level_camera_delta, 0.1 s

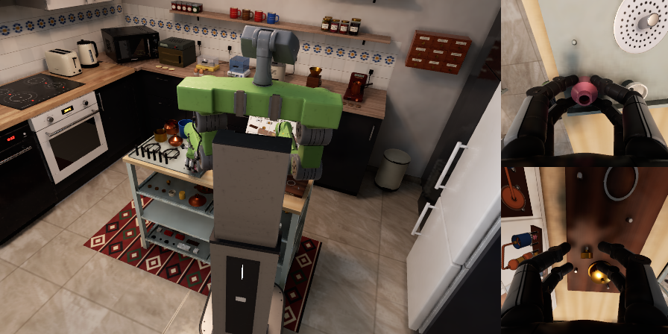R 212 1037 1481, -5 100 1, -27 0 -96, 40, tips 18 -28 147, 18 28 146, -18 28 146, -18 -27 147. L -261 1080 1493, 0 100 0, 50 0 86, 16, tips 19 15 145, 18 -17 146, -18 -17 145, -18 17 145. Base. Camera 1109, 3 58 82, 100 -6 0

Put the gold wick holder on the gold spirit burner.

R499518497500498499501t500500500i500500500m500500500r500500500 L500500500500500500485t500492497i502513495m502512496r502486495 B500500500
